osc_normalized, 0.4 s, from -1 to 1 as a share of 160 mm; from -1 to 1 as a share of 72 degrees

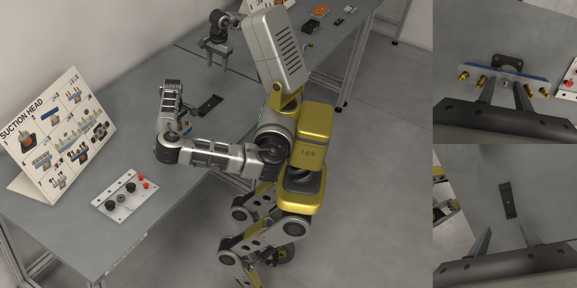R 341 -298 1053, 0 0 -100, 93 -37 0, 60. L 424 5 936, 0 0 -100, 36 93 0, 37. Base. Camera 3 1228 2118, 15 -71 -69, -97 -25 5

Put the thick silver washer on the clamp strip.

[0.000, 0.000, 0.000, 0.000, 0.000, 0.000, -0.09, 0.000, 0.004, 0.086, 0.001, -0.001, 0.004, 0.38, 0.000, 0.000, 0.000]
